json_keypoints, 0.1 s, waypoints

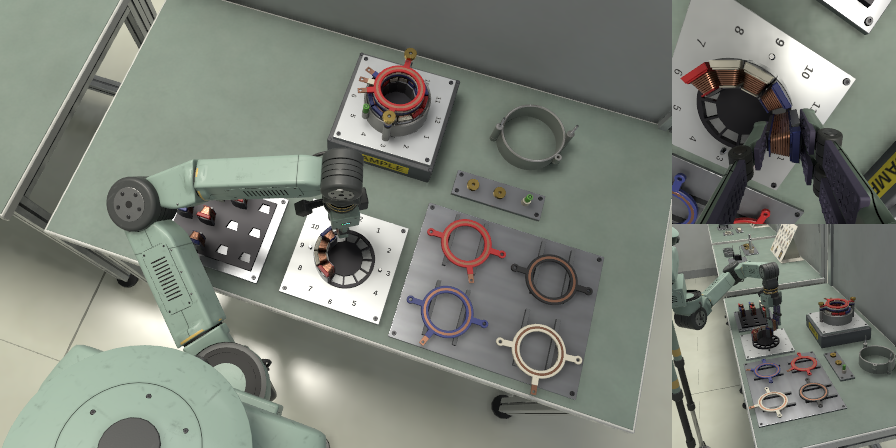R 591 -71 97, 0 0 -100, 87 50 0, 29. Base. Camera 243 -183 1193, 30 10 -95, 32 -95 0
{"arm": {"points": [590.9, -71.3, 217.4, 569.6, -83.3, 97.4, 612.1, -58.8, 97.4]}, "base": [0.0, 0.0, 0.000]}

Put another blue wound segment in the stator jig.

{"arm": {"points": [587.3, -70.8, 186.7, 569.8, -81.5, 66.8, 604.4, -61.0, 66.6]}, "base": [-0.4, 0.0, 0.000]}
